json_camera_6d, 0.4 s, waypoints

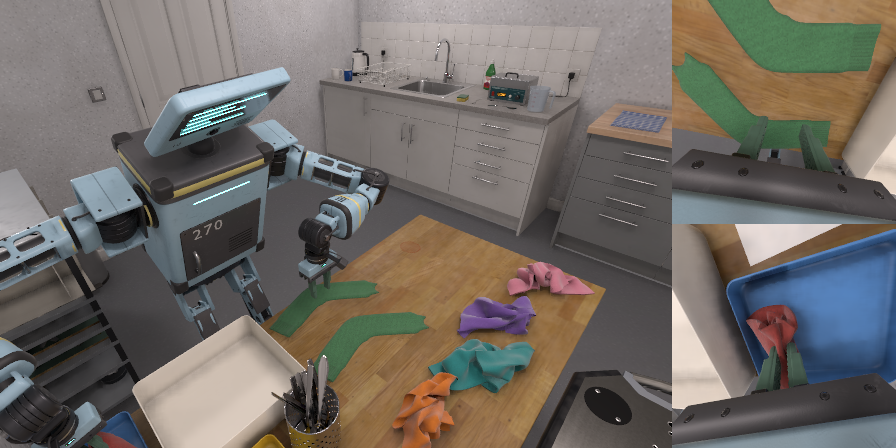R -514 494 792, 17 74 64, -68 56 -47, 10. L -47 199 1114, 5 84 54, -70 41 -58, 45. Base. Camera 1651, -4 -84 -54
{"right": {"position": [-0.514, 0.494, 0.792], "rotation": [0.711, 0.358, -0.606, -0.682, 0.564, -0.466], "gripper": 0.010}, "left": {"position": [-0.047, 0.199, 1.114], "rotation": [0.709, 0.352, -0.611, -0.704, 0.412, -0.579], "gripper": 0.045}, "base": [0.000, 0.000, 0.000]}

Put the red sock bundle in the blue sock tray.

{"right": {"position": [-0.539, 0.534, 0.786], "rotation": [0.711, 0.353, -0.608, -0.668, 0.609, -0.428], "gripper": 0.005}, "left": {"position": [-0.047, 0.199, 1.114], "rotation": [0.709, 0.353, -0.611, -0.704, 0.412, -0.579], "gripper": 0.045}, "base": [0.000, 0.000, 0.000]}
